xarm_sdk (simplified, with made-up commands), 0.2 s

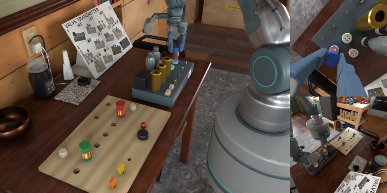R 563 -322 126, 0 0 -100, 74 68 0, 32. Camera -32 693 696, 48 -64 -59, -80 -60 0
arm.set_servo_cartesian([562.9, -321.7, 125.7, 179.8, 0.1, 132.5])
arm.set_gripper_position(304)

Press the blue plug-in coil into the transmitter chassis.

arm.set_servo_cartesian([562.6, -321.1, 115.8, 179.7, 0.1, 132.6])
arm.set_gripper_position(2)
